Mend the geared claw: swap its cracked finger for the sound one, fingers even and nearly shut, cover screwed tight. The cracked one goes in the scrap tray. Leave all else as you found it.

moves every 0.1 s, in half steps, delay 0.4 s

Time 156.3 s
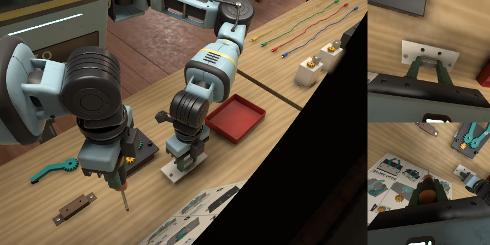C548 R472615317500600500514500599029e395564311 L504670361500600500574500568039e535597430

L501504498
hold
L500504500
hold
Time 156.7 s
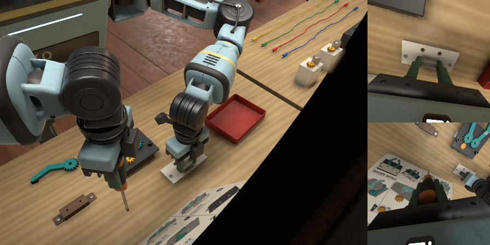C548 R472615317500600500514500599029e395564311 L504671361500600500574500568039e535598430

L499502502
hold
hold
hold
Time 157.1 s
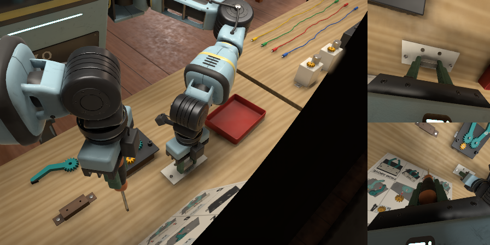C548 R472615317500600500514500599029e395564311 L504672361500600500574500568039e534598430

L500500500500500500515
hold
hold
hold
L500494500
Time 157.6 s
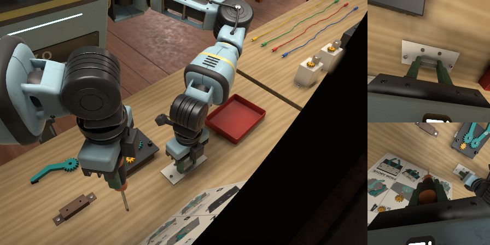C548 R472615317500600500514500599029e395564311 L504673362500600500574500568039e534598430

L498484499
L501474498
L503464499
L492448504500500500497
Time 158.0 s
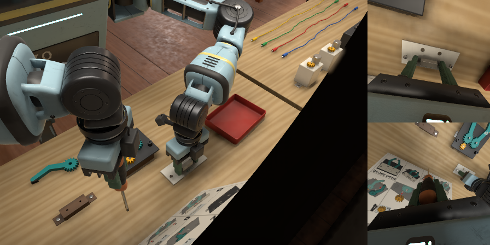C548 R472615317500600500514500599029e395564311 L504672362500600500574500568054e534598430

L475432511500500500507
L455436521500504500490
L438456530500510500496
L428478536502516501492e499486491
